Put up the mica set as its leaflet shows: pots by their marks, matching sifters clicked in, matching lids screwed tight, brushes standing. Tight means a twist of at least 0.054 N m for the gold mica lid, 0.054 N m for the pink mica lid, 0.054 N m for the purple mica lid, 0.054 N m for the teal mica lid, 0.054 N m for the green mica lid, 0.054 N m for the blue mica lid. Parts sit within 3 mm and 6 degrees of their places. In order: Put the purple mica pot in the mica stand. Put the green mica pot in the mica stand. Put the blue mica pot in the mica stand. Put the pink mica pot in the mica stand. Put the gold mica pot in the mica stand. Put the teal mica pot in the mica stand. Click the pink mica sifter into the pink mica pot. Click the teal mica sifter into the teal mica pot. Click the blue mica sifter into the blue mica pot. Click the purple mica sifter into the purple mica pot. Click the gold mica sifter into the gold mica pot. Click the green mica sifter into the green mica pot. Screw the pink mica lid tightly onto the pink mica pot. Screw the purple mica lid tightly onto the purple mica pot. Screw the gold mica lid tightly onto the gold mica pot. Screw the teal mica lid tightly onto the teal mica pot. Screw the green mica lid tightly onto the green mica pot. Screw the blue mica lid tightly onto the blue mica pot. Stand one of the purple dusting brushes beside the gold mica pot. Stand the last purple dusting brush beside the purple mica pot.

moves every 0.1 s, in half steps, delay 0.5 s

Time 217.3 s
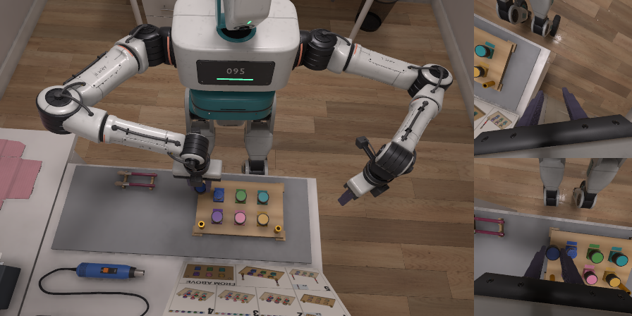C564 R489729335501600499599499513036e417644348 L599718326499600501586501552049e642658388

R517502496500452498500
R509506498500476498500
R504512501500492500500
R501510502
hold
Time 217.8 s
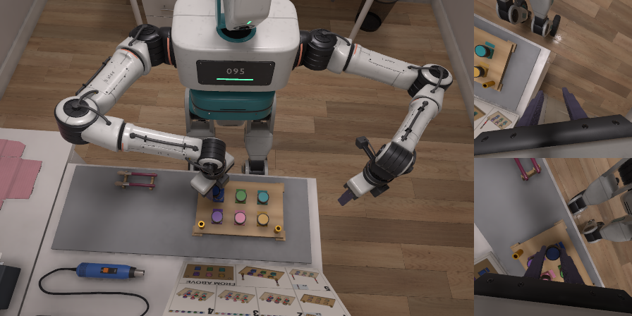C564 R498729333501600500556500583036e425646344 L599718326499600501586501552049e642658388

hold
hold
hold
hold
hold
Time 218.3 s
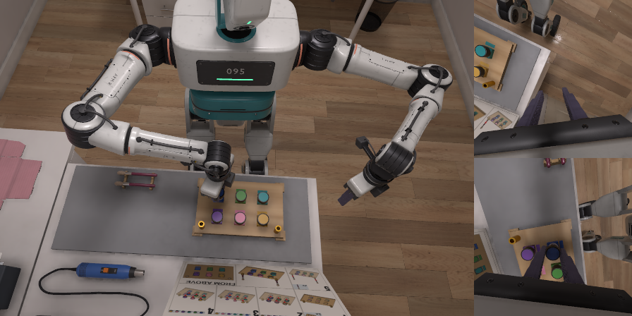C564 R501731333501600500536499593036e427648343 L599718326499600501586501552049e642658388

R500504500
R500506500
R500510500
R500514500
R500514500
R500512502
R500512502
R500510502
R500506500
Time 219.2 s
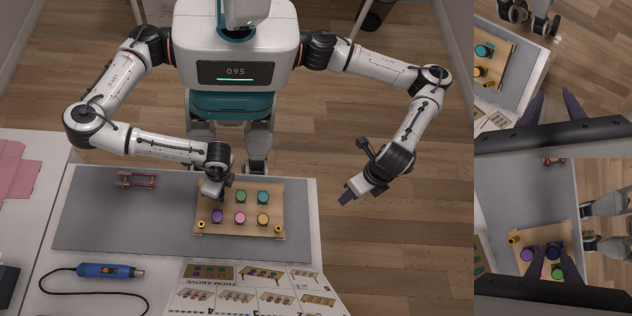C564 R501733333501600500536499593036e427649343 L599718326499600501586501552049e642658388

R500506498
hold
hold
R500504500498524500500
R500504500498554500500e502492500
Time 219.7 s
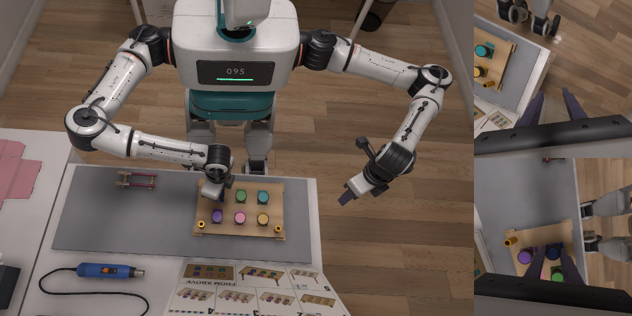C564 R501736333501600500536499593036e428651342 L599718326499600501586501552049e642658388

R500504500500584500500
R500506498500606500500
R499506498500616502500e506492499
R499506498500618502500
R499506498500618502500
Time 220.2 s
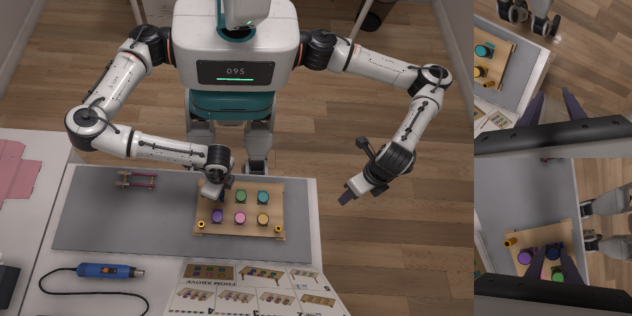C564 R501736333502600500542499591036e427651343 L599718327499600501586501552049e642658388

R499506498500618502500e504496499
R498506500500618502500
R496506499500618502500e502492500
R496506499500618500500
R496506499502618500500e508492500
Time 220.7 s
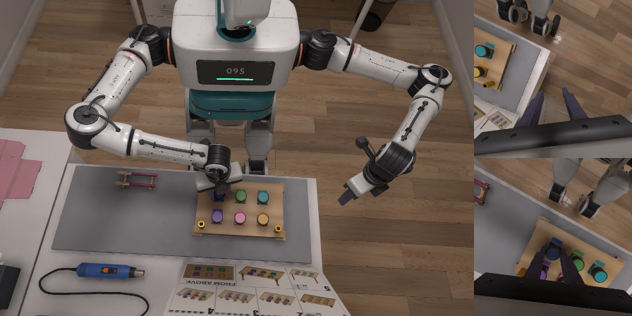C564 R501736333501600499600499508036e428649343 L599718327499600501586501552049e642658388

R496506499502618500500
R496506501501618502500
R496506501502618500500e508492500
R496506501502618500500
R498504501502618500500e504490501
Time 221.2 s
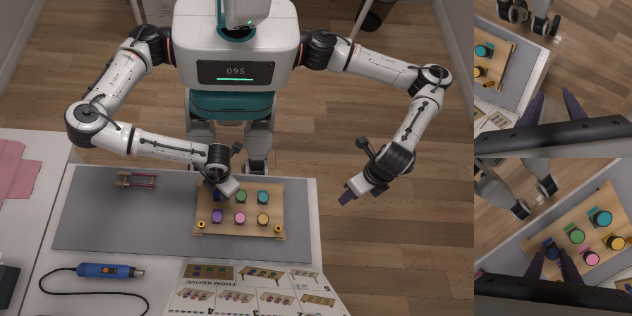C564 R500736333501600497553498415036e429647343 L599718327499600501586501552049e642658388

R497504503502618500500
R497504503502618499500e506490501
R499504504502618499500
R499504504502618499500
R499504504500618498500e508488502
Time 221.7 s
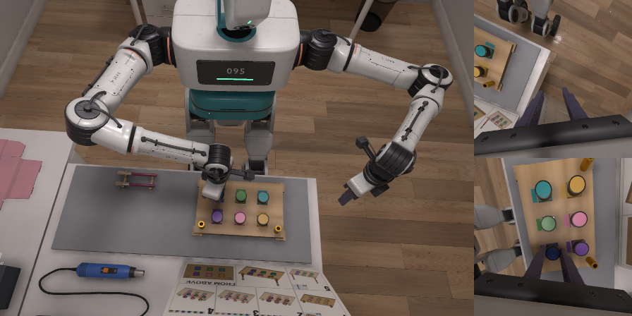C564 R500736333499600499448498414036e430644343 L599718327499600501586501552049e642658388

R500504502500618498500
R500504502500618498500e510486502
R501504502500618498500
R501504502500614498514
R501504502500594498510e508488502
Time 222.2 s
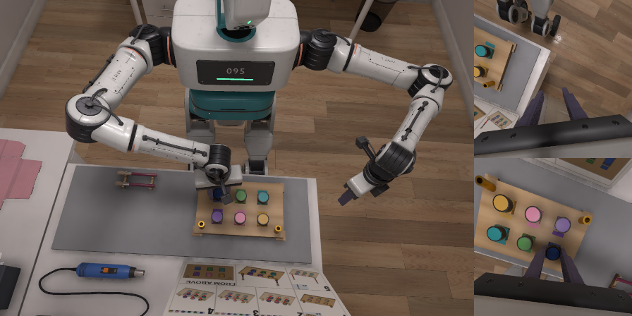C564 R500736333499600501400499507036e431641343 L599718326499600501586501552049e642658388

R502504500500566498500
R502504500500536500500
hold
hold
hold
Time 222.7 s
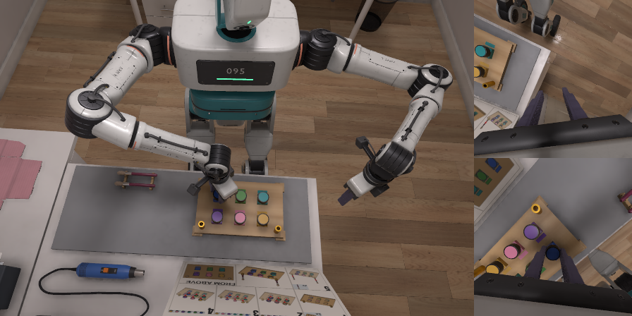C564 R500736333501600501458499591036e433637344 L599718326499600501586501552049e642658388

hold
hold
R500500500500474500500
R500500500500446500500
R500500500500422500500e494510499
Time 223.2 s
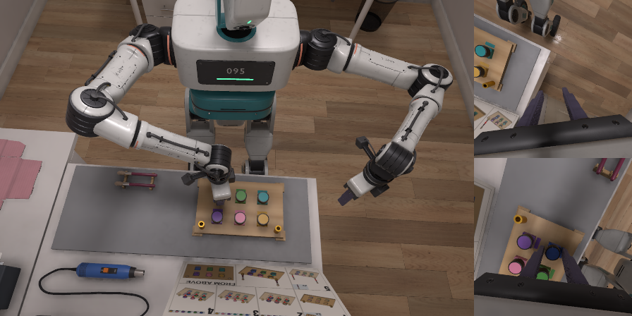C564 R501737333501600501480499598046e434637344 L599718326499600501586501552049e642658388

R498500500500404500500
R500500500500394500500
R500502500500394500500e499512498
R498502500500394502500
R500500500500392500500
R500500500502392500500e499512498
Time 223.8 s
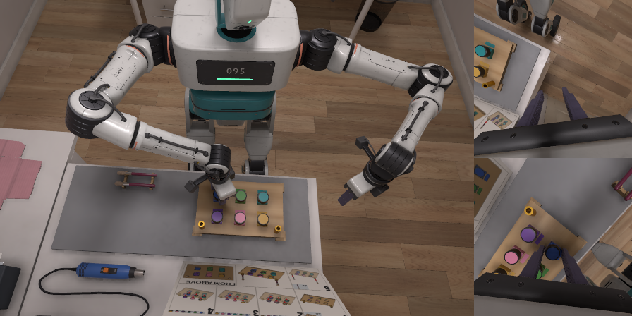C564 R501737334500600501447500584046e433638344 L599718326499600501586501552049e642658388

R498502500500394502500
R500500500500394500500
R502498500500394500500e496508499
R500498498500394500500
R502500500500396502488
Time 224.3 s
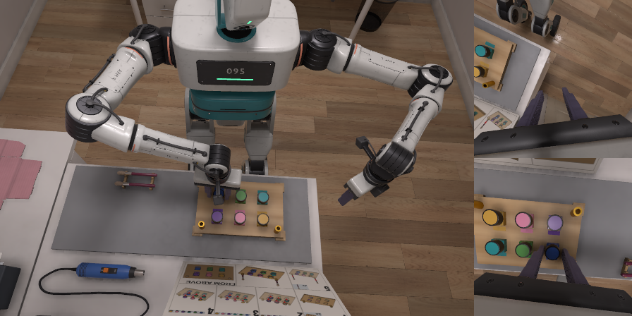C564 R500737334500600501400500500046e431642343 L599718326499600501586501552049e642658388

R500500500500414500500e498504500
R500498500500438500500
R500498500500468500500
R500500500500494500500
R500502500500524500500
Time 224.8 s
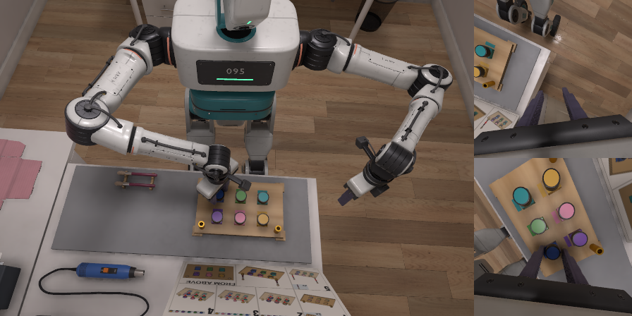C564 R500737333499600500446499416046e430645343 L599718326499600501586501552049e642658388

R500502500500552500500
R500502500500582500497e504490501
R500502500500604500500
R498502500500612500500
R498504501500614500500e506490501
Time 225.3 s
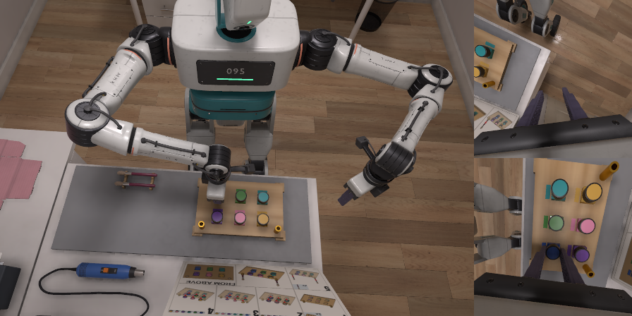C564 R500736333499600499490499400036e429646343 L599718326499600501586501552049e642658388

R498504501500616500500
R498504501500616500500
R498504501500616500500e506486501
R498504501500616500500
R498504501502616500500e508486502
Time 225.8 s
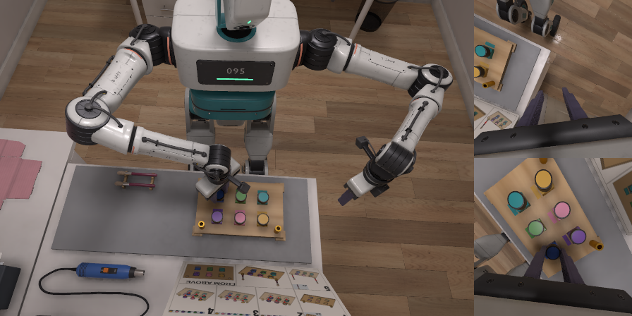C564 R500737333499600500417499445036e430643343 L599718326499600501586501552049e642658388

R498504501502612500500
R498504501500600500500
R498504501500584500500
R496504501502566500507e510488502
R496502501502546500506
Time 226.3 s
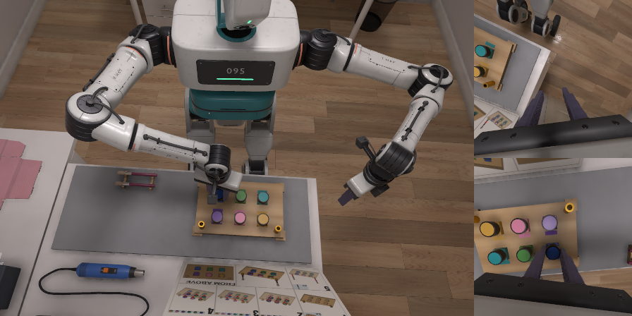C564 R500737334500600501408500539036e431640343 L599718326499600501586501552049e642658388

R498502501500524502500
hold
hold
hold
hold
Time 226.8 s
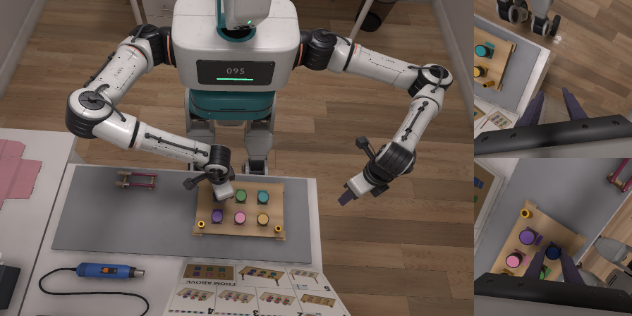C564 R501737333501600501472500596037e433637344 L599718326499600501586501552049e642658388

hold
R500502502502502500514
R500502502502502500513
hold
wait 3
R500494500 L506500499500498500500
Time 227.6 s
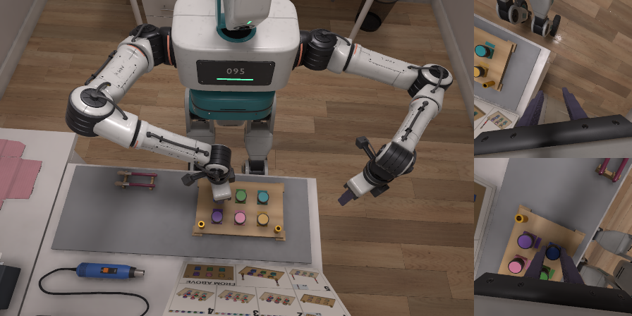C564 R501737333501600501478500598036e434636344 L599718326499600501586501552049e642658388

R502482500 L517500498500494500500
R500470500499500498500 L531502497500488500500
R493464503 L545504500500482500500
R471470510500504492500 L541502501500484500500
R444484518500506482500 L523500499500490500500
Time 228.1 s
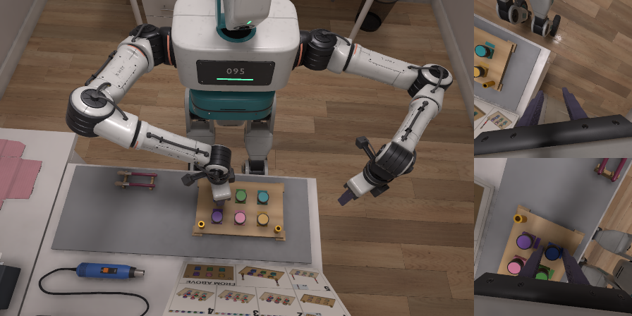C564 R501737334501600501478499598049e434637344 L599718326499600501586501552049e642658388

R419496522500508473500e362510560 L506498499
R403500526501510469500e345520589
R399500527502510467476e345534615
R399500526503510468500e357552637
R400500522503510468500e378572652
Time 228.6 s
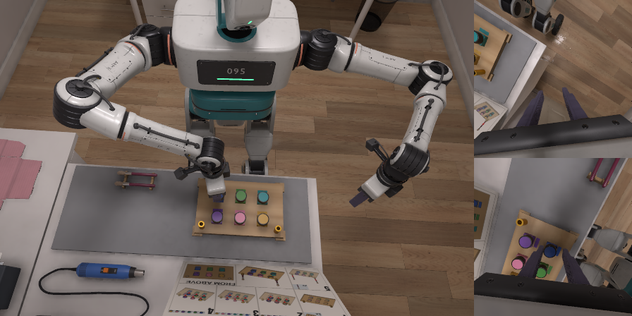C564 R497730335506600500480501598049e428633347 L608718326498600501579501562049e644659392

R400498524503512468500
R399496526505512468500
R397494527506510466500 L502500500
R395494528506508465500
R401500528505508468500
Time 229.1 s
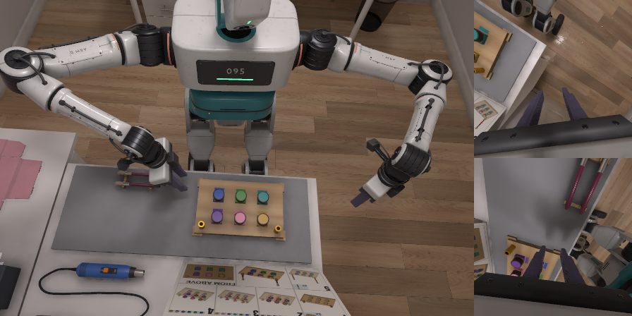C564 R468729342538592499491505599025e381646383 L609718326498600501578501562049e644659392

R414510525506506475500
R441526517506504483500e503502530
R468542507e498486500
R488538499e495480485
R496520499502500500500e497486487
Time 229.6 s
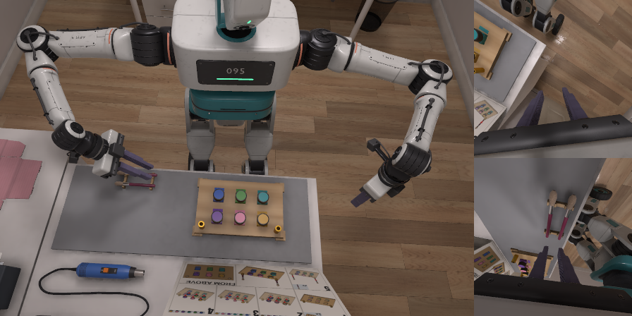C564 R441728350566575496502503600025e373669423 L609718326498600501578501562049e644659392

R498506500
hold
R500500500
hold
hold
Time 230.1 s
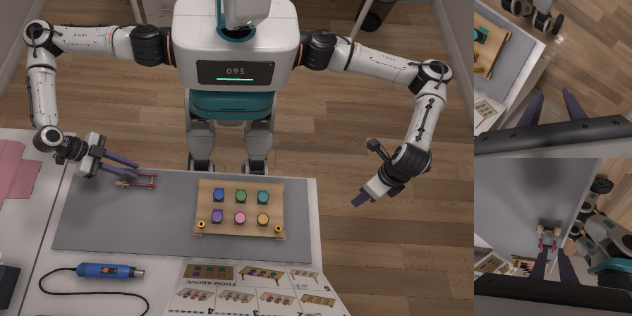C564 R433735352572570497504500600025e373667426 L609718326498600501578501562049e644659392

R500502500
R500506502
R498510501
R498520501
R498528500e497488487
R498524500
R498514500500500500475
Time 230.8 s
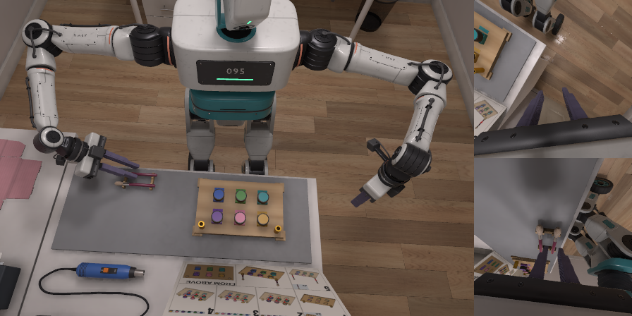C564 R433736352572570497504500600025e373667425 L609718326498600501578501562049e644659392

hold
R500500500
hold
hold
hold
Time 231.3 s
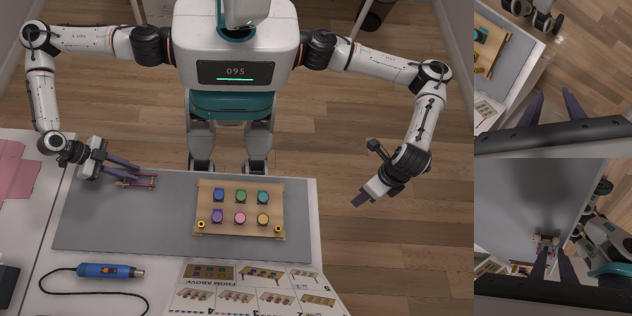C564 R432741352572570498504500600025e373665423 L609718326498600501578501562049e644659392

hold
R500494502
R500486502
R502476500
R502462499
R508440494496496501500
R519422488489492502500
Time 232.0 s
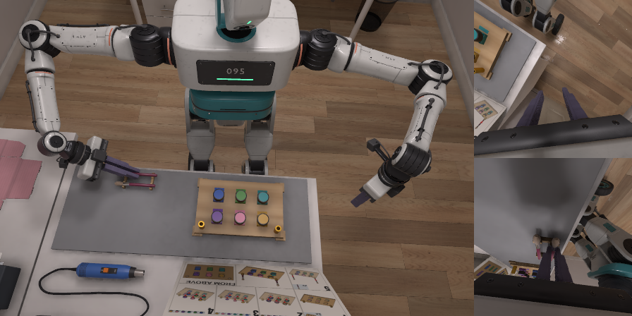C564 R432741352572570497504500600009e373665423 L609718326498600501578501562049e644659392

R549410477478480505500
R582408468465468510500
R606426461454458514500
R617452456447452514500
R619478448445450516500
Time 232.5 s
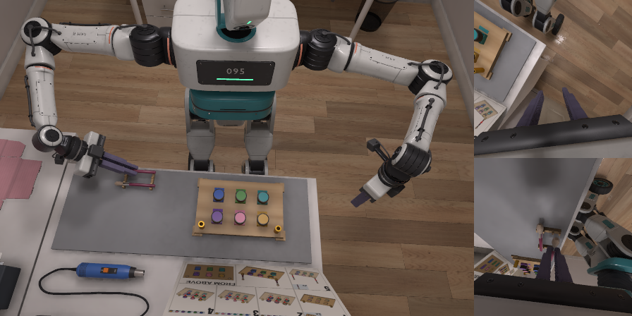C564 R433732352571570497503501600009e373666426 L609718326498600501578501562049e644659392

R619496442447450516500e522458374
R618504444446450518500e535450371
R617504448448450521500
R618500454450448521500
R619500456452448521500
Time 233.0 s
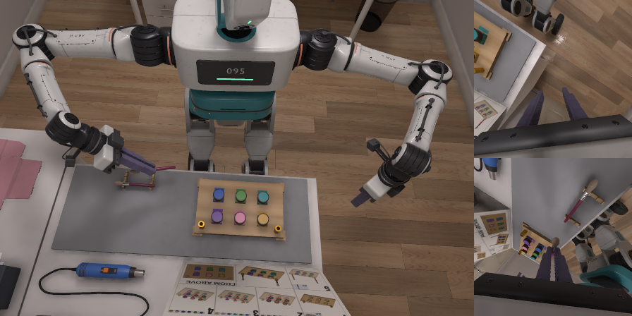C564 R458711342563577492465537586009e373659406 L609718326499600501578501562049e644659392

R619502456451448523500e605452385
R620502454453448526500e619452397
R619500450455448526500e630460412
R617500448456448529500
R616500445458450529500
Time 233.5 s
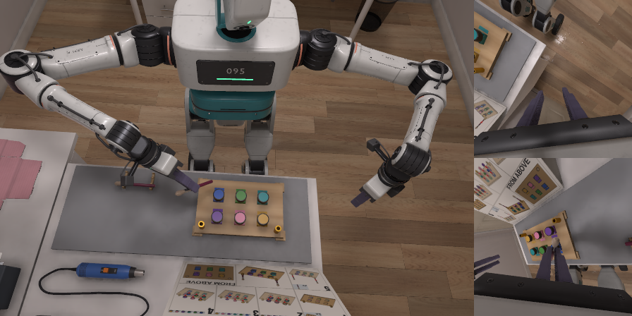C564 R487712329555582484428556541009e384649376 L609718326499600501578501562049e644659392

R613500447460450530500
R607502447462452530500e636486473
R596504451466456529500e627492485
R572504464474468523500e594502493
R547504476485480513500e558504499
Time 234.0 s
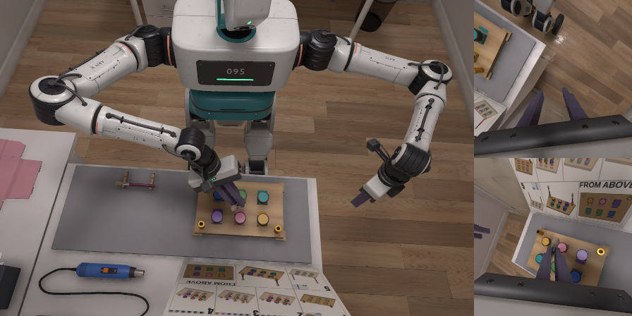C564 R519712317544586474411539478009e417637350 L609718326499600501578501562049e644659392

R522508485492490506500e529508499
R506514491e511508498
hold
hold
hold
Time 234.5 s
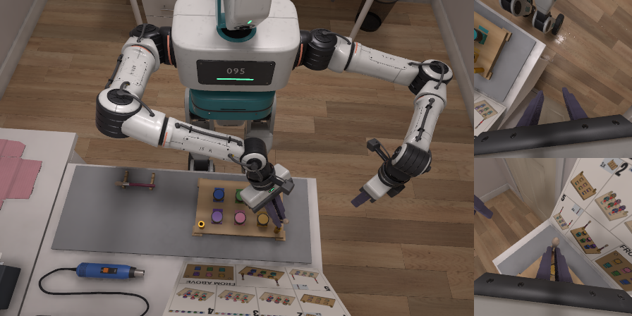C564 R546713305534587464423503436009e451635343 L609718326499600501578501562049e644659392

hold
hold
R500506498
R500512498
R502512500
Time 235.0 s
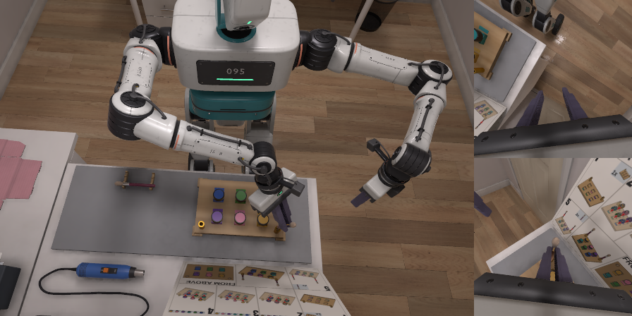C564 R549715303533586462426499433009e455637343 L609718326498600501578501562049e644659392

R502508500
R504506501
R502504499499500498500
R498504500492500492500
R493504504487500487500
R490506508483500486500
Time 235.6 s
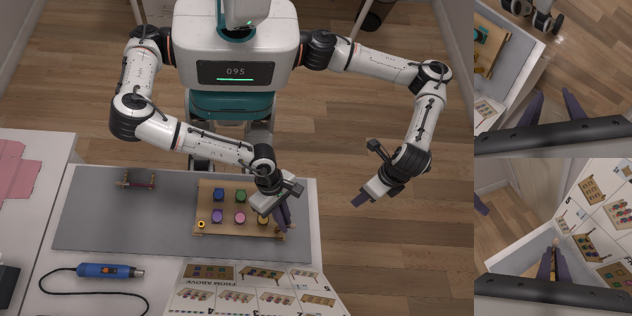C564 R549717303533586462426499433009e455638342 L609718326498600501578501562049e644659392

R490508508485500486500
R495506505490500491500
R498504501
R500502500500500500500
hold
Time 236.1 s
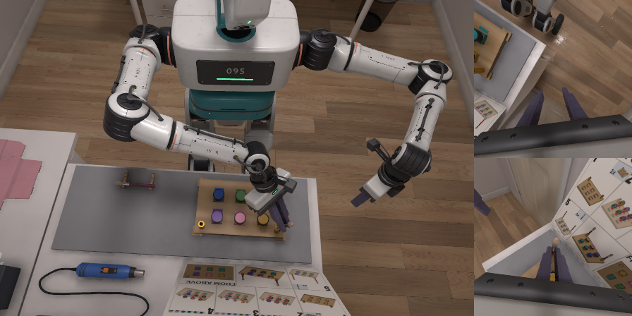C564 R548718304539581456426499433009e452638342 L609718326498600501578501562049e644659392

R498500500
R498506501497500497500
R495514505493500494500e493514496
R495520505493500494500e491516496
R497522505495500497500e495520495
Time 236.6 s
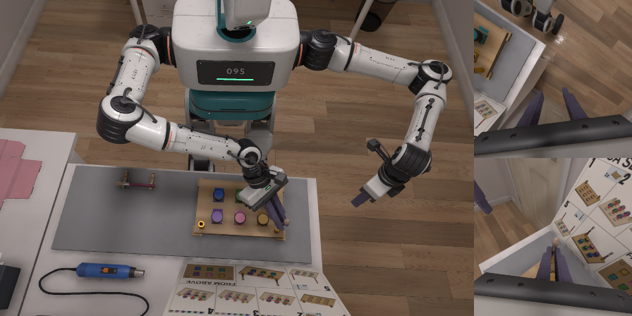C564 R547719304543576451426499433009e449639342 L609718326498600501578501562049e644659392

R498518501496500499500e499518496
R500514502e500508498
R500508500
hold
hold
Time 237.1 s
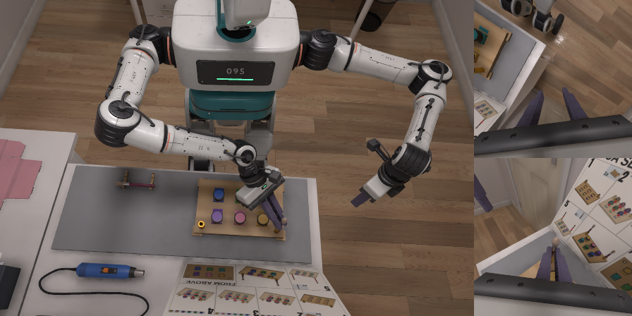C564 R547723305546572448426499433009e447643341 L609718326498600501578501562049e644659392

hold
R500500500500500500517
hold
hold
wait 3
R498498501
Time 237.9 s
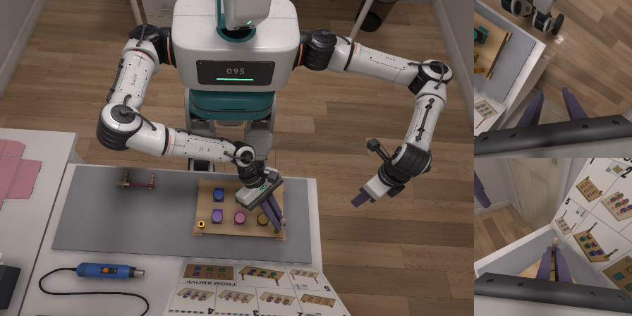C564 R547724305546571447426499433009e447644340 L609718326498600501578501562049e644659392

R495492505
R487480513
R478468526
R474458531
R475452527e472460514
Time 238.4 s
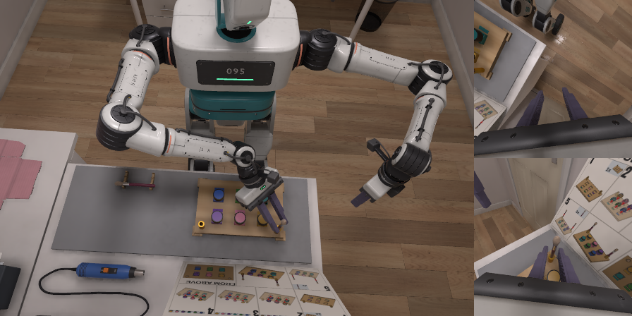C564 R547724305546571447426499433026e447644340 L609718326498600501578501562049e644659392

R472462522505506495500e464466514
R465480516515512489500
R443496515527524480503
R412500522541538466500
R390500530550548461500e358538544
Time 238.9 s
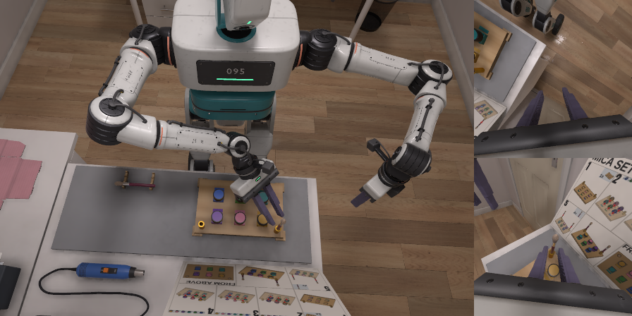C564 R542717311546571447426498433026e440637343 L609718326498600501578501562049e644659392

R380500529555552460500e354534568
R376500530559554460496e355536591
R369500533561554461500e364534616
R368500535562554463500e383530631
R375500534564552466506
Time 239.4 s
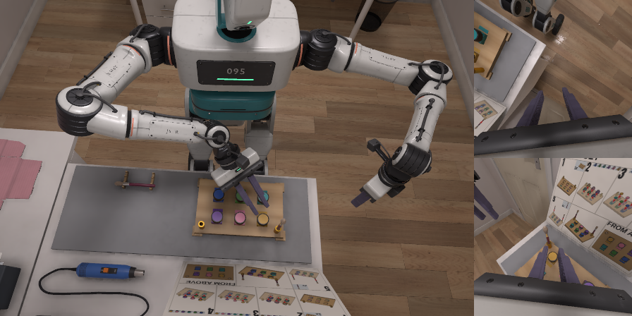C564 R525712317550574454416529455027e415641349 L609718326498600501578501562049e644659392

R379500533563552470500
R379502535564550472500
R376506536566548474500
R377506535568548475500
R375518532567548479500
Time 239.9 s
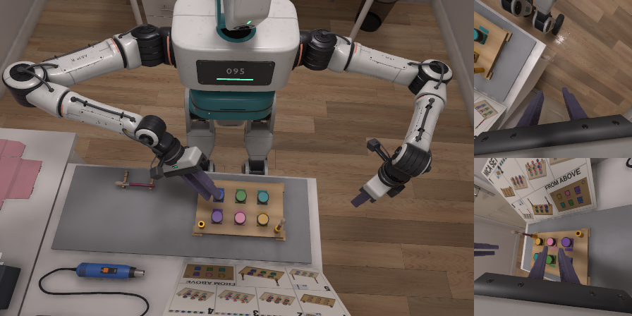C564 R494712325557575467425564517025e386649373 L609718326498600501578501562049e644659392

R373540534568546483500
R383562532563540486500
R403578526552532488500
R432580519536522494500
R464572512521512499500
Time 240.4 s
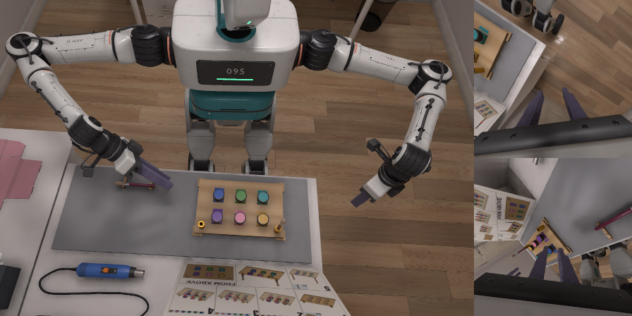C564 R461712335566574483466549580025e373660407 L609718326498600501578501562049e644659392

R486552505
R496528501501502502500
R498510500
hold
hold
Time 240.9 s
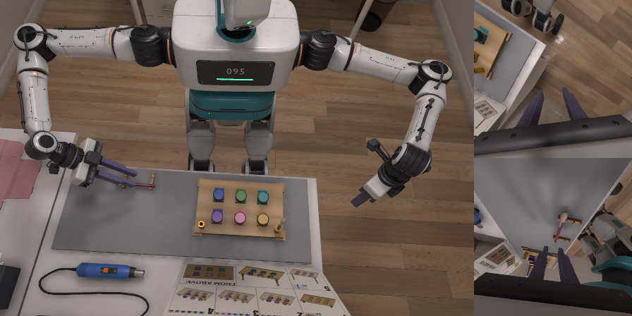C564 R433730342572569497502502600025e372663416 L609718326498600501578501562049e644659392

hold
hold
hold
R500506502
R500512502502498500500
R500522502
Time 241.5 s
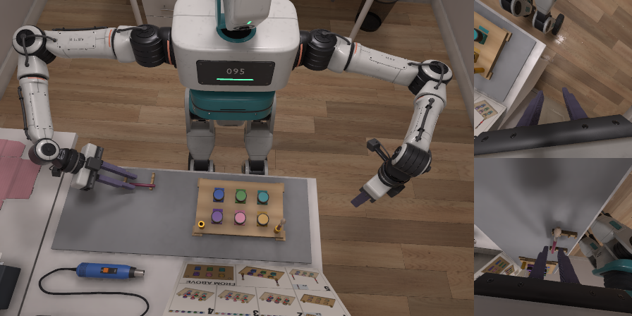C564 R432735343571570497504500600025e372663415 L609718326498600501578501562049e644659392

R500528500
R498524500
R498516500500500500475
hold
hold
hold
